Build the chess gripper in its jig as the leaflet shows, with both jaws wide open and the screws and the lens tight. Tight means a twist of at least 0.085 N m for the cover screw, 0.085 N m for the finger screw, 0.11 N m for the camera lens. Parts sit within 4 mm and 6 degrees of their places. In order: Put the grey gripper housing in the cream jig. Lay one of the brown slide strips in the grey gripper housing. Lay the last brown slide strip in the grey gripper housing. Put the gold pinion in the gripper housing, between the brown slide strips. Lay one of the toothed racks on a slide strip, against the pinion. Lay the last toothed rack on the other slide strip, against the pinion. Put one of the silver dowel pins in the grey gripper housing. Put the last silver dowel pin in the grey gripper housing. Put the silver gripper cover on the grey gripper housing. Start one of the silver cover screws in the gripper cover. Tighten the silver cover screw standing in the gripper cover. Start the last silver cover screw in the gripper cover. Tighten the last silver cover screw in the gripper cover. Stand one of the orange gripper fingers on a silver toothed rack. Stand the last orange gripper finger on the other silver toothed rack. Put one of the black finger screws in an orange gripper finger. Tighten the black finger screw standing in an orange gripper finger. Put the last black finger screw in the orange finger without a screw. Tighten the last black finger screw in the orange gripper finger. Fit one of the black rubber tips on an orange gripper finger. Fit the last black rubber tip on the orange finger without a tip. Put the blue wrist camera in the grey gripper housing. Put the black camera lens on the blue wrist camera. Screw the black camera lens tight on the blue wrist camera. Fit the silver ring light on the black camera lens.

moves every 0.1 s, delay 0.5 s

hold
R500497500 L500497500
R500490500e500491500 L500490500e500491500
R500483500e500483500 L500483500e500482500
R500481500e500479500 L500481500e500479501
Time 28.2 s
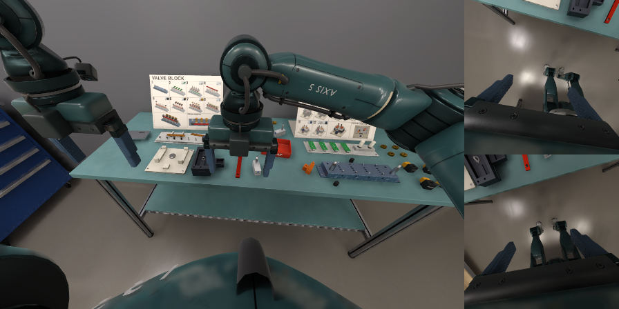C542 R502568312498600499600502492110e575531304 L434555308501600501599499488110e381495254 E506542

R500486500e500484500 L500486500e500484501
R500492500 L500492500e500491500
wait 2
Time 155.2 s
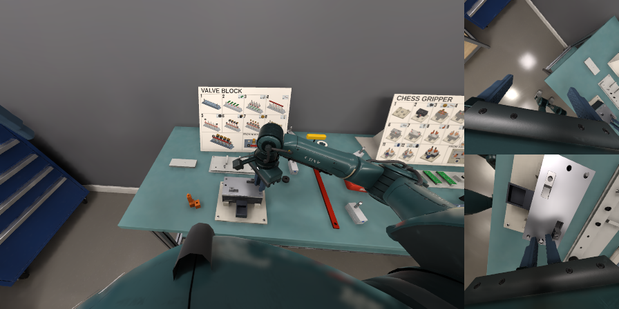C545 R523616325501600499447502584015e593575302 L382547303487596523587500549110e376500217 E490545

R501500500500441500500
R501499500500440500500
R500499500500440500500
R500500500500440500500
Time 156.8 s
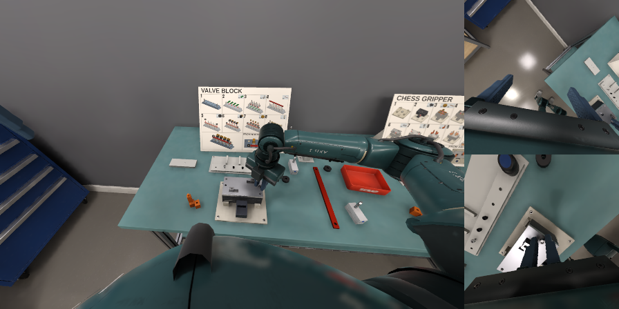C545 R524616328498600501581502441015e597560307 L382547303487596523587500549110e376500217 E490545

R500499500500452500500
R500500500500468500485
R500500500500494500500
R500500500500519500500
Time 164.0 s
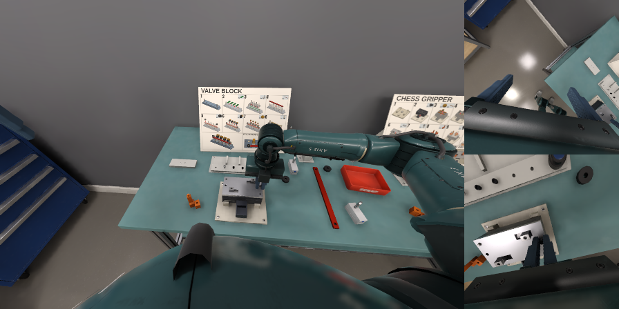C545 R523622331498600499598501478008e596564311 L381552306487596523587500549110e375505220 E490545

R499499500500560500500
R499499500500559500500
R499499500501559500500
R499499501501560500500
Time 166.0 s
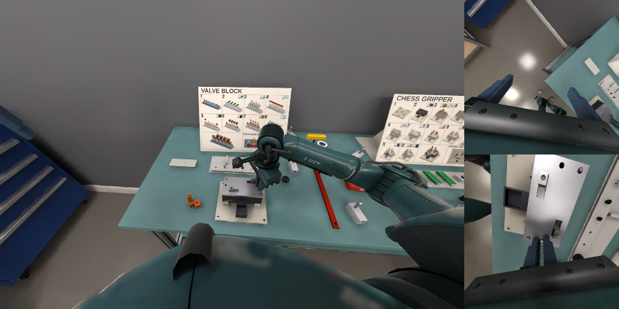C545 R522617325501600499461502592008e593576302 L382547303487596523587500549110e376500217 E490545

R501500500500446499500
R500501500500441500500
R500501499500440500500
R501500500500440500500
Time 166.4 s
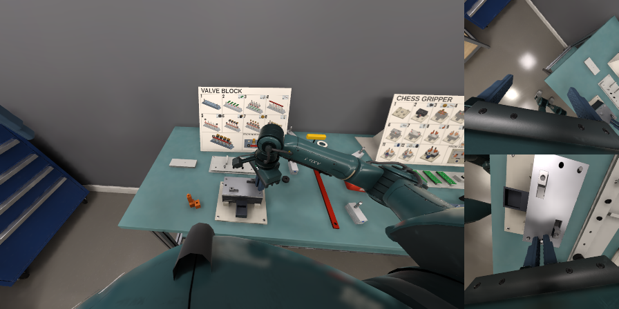C545 R522617325501600499461502592008e593576302 L382547303487596523587500549110e376500217 E490545

R501500500500440500500
R500500500500440500500
R500500500500440500500
R500500500500440500500
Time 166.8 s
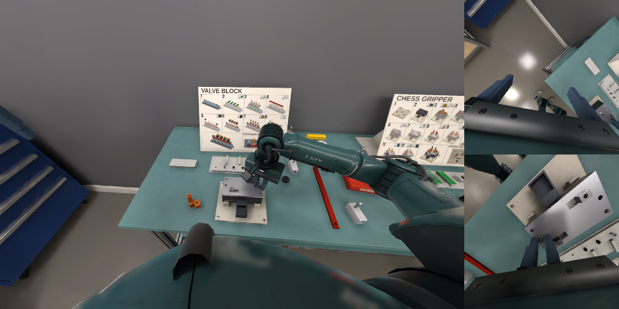C545 R524617325502600500408502538015e594572303 L382547303487596523587500549110e376500217 E490545

R500500500500441500500
R500500500500440500500
R500500501500440500500
R500500501500440500500e501488504
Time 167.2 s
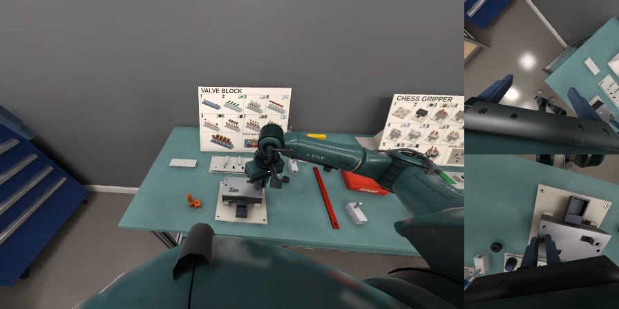C545 R525617325501600502408502462015e596568305 L382547303487596523587500549110e376500217 E490545

R500501500500440500500
R500500500500440500500
R500500500500441500500
R500500500500441500500
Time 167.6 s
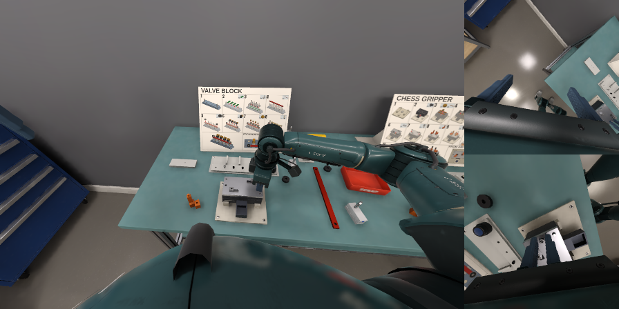C545 R526617327499600502483502402015e596564306 L382547303487596523587500549110e376500217 E490545

R500500501500441500500
R500500500500440499500
R500500500500440499500
R499500500500440500500
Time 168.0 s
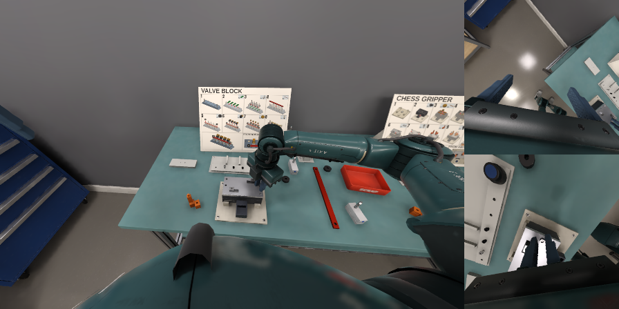C545 R524617328498600501566502425015e597560308 L382547303487596523587500549110e376500217 E490545

R499500500500443500500
R500500499500453500500
R501500499500467500485
R501500500500494500500
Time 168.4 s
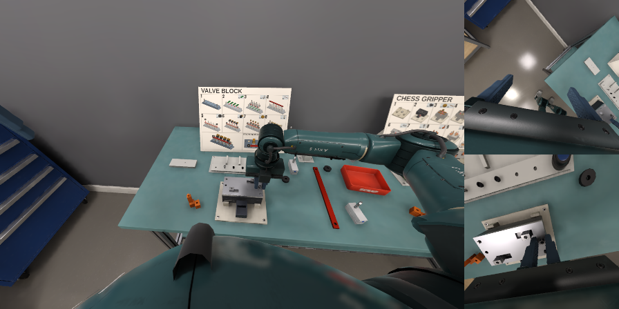C545 R523617328499600499600501504015e597557309 L382547303487596523587500549110e376500217 E490545

R500500501500519500500
R500500500500540500500
R500500500500554500500
R500500500500559500500
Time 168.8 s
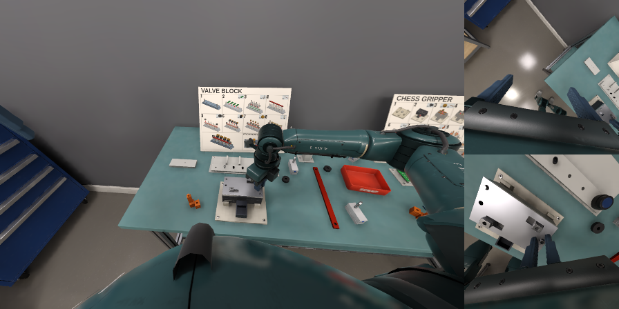C545 R522617327500600499571501571015e596555309 L382547303487596523587500549110e376500217 E490545

R500500500500560500500e500504499
R500500500500560500500
R500500500500560500500
R499500501500560500500
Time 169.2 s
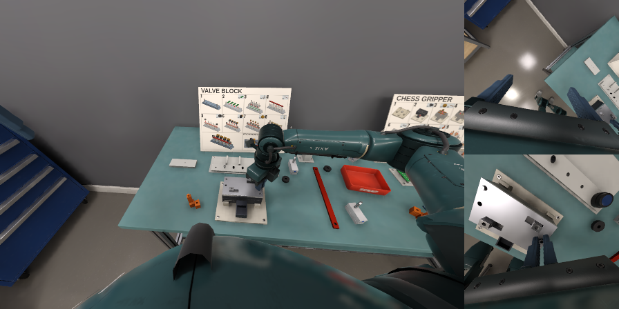C545 R522617327499600499579501562008e597556309 L382547303487596523587500549110e376500217 E490545

R499500501500560500500
R499500501500560500500
R500500500500560500500
R500500500500560500500
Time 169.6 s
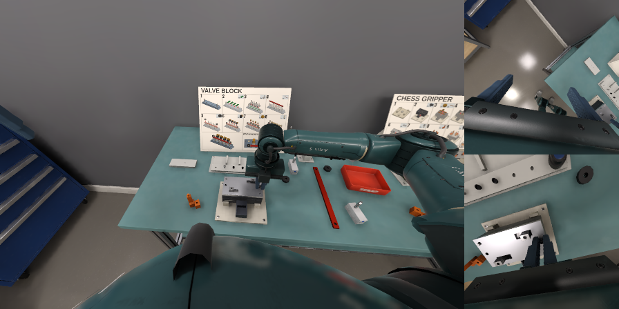C545 R523617328498600500598501478008e597558308 L382547303487596523587500549110e376500217 E490545

R499500500501560500500
R499500500501559500500
R499500500500560500500
R499500500500560500500
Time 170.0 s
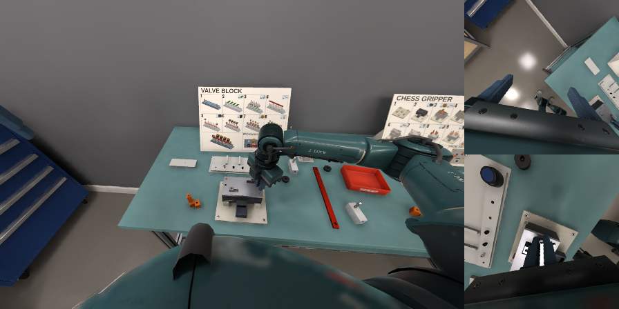C545 R525617328499600501554501416008e596561307 L382547303487596523587500549110e376500217 E490545

R499501500500560500500e500507497
R500501500500560500500
R500501500500560500500
R500501500500560500500
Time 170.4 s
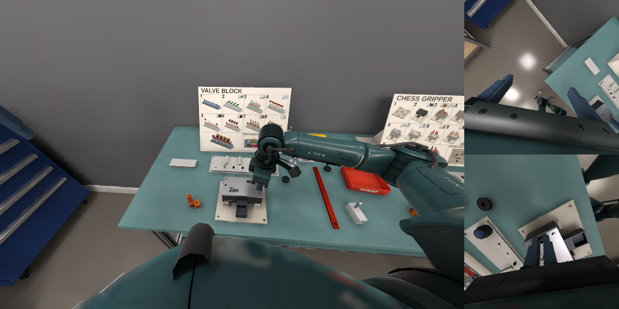C545 R526617326500600502458502409008e596565306 L382547303487596523587500549110e376500217 E490545

R500501500500560500500
R499501500500560500500
R499501500500558500500
R499501500500547500500
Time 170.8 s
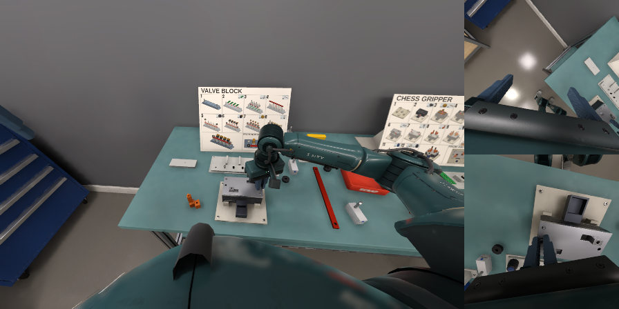C545 R525617325501600501406502466008e595568305 L382547303487596523587500549110e376500217 E490545

R500501500500534500500
R500501500500519500500
hold
hold
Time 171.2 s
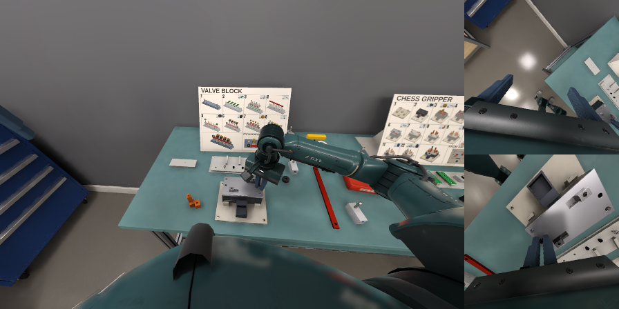C545 R524617324502600500414502552008e594573303 L382547303487596523587500549110e376500217 E490545

hold
R500501500500488500514
R500501500500474500507
R500501500500460500500
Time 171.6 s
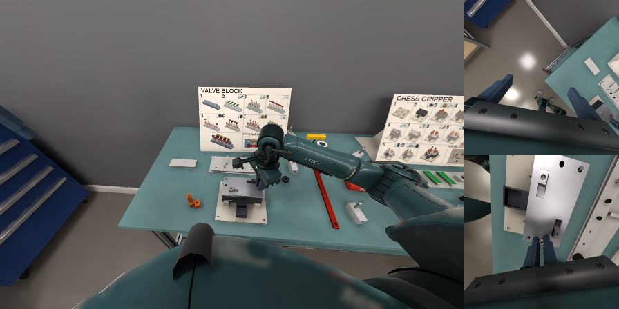C545 R523617325501600499461502592008e593576302 L382547303487596523587500549110e376500217 E490545

R501501500500449500500
R501501501500444500500
R501501501500444500500
R500501501500444500500
